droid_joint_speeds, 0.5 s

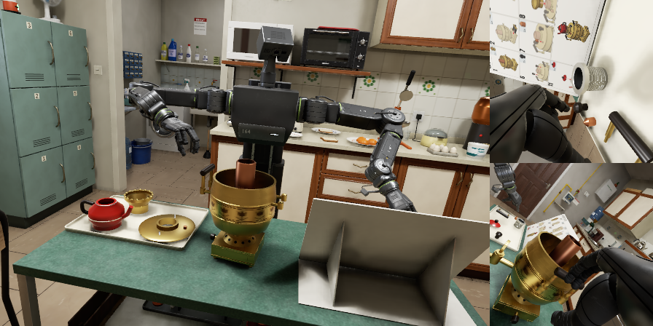R joints 96 74 -96 112 129 -39 -45, 485 -191 283, 16 34 -93, 39 84 37, 36, tips 13 15 104, 20 64 105, 6 64 105, -8 34 55, -18 33 50. L joints 92 99 -125 119 11 -52 46, 389 534 93, 2 62 -79, -100 3 -1, 59, tips 12 10 103, 12 -86 105, 5 -37 62, -9 -34 55, -18 -33 50. Torso joints 704. Base. Camera 1371 96 532, -95 -12 -29, -15 99 8

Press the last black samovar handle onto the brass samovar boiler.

[0.00, 0.00, 0.00, 0.00, 0.00, 0.00, 0.01, 0.55, 0.000, 0.000, 0.000, 0.000, 0.000, 0.000, 0.000, 0.000, 0.000, 0.000, 0.000, 0.000, 0.000, 0.000, 0.000, -0.14, -0.06, 0.04, -0.06, -0.09, 0.03, 0.14, 0.27, 0.000, 0.000, 0.000, 0.000, 0.000, 0.000, 0.000, 0.000, 0.000, 0.000, 0.000, 0.000, 0.000, 0.000, 0.000, -0.002, 0.000, 0.000, 0.000]
